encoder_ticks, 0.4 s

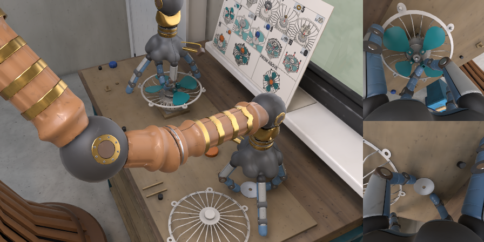R joints 54 37 -75 68 36 -81 33, 678 -391 20, -1 0 -100, 92 -38 -1, 57, tips 0 -38 169, 146 0 157, 0 39 169, -144 0 159. L joints 19 80 -125 90 -97 58 -14, 606 37 130, -7 2 -100, 2 -100 -2, 8, tips 0 15 179, 125 0 173, 0 -13 179, -125 0 173. Torso joints 574. Base. Camera 230 -881 819, 33 68 -65, 90 -43 0
2667,2470,1194,2826,2461,1121,2426,57,0,-38,169,146,0,157,0,39,169,-144,0,159,2265,2962,631,3066,941,2707,1889,8,0,15,179,125,0,173,0,-13,179,-125,0,173,574,0,0,2048

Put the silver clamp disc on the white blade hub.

2666,2469,1194,2823,2460,1126,2426,58,0,-39,170,146,0,158,0,39,170,-146,0,157,2262,2960,609,3086,873,2680,1943,0,0,10,177,128,0,171,0,-6,175,-128,0,171,573,0,0,2048
